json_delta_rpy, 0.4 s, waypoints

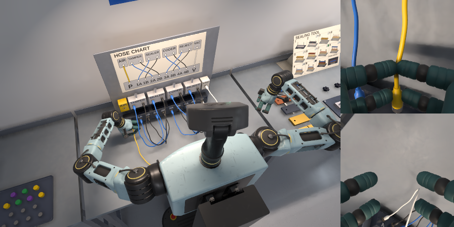R 332 -459 221, 9 11 -99, -76 65 0, 40, tips 19 -28 112, 19 28 113, -19 28 112, -19 -28 112. L 525 211 57, 2 -42 -91, 3 91 -42, 0, tips 19 6 108, 19 -7 108, -19 -12 107, -19 12 108. Base. Camera -186 193 1115, 58 -17 -80, -33 -94 -4

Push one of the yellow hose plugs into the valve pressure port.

{"right": {"position": {"x": -0.1, "y": -0.2, "z": -0.1}, "thumb": {"thumb_x": 0.0, "thumb_y": -0.2, "thumb_z": 0.1}, "index": {"index_x": 0.0, "index_y": 0.3, "index_z": -0.5}, "middle": {"middle_x": 0.0, "middle_y": 0.5, "middle_z": 0.1}, "ring": {"ring_x": 0.0, "ring_y": -0.1, "ring_z": -0.5}}, "left": {"position": {"x": 9.8, "y": 0.0, "z": 2.5}, "thumb": {"thumb_x": 0.0, "thumb_y": -7.5, "thumb_z": -6.3}, "index": {"index_x": 0.0, "index_y": 11.1, "index_z": -8.4}, "middle": {"middle_x": 0.0, "middle_y": 12.0, "middle_z": -8.7}, "ring": {"ring_x": 0.0, "ring_y": -12.0, "ring_z": -9.0}}, "base": {"forward": -0.1, "left": 0.0, "turn_left": 0.0}}
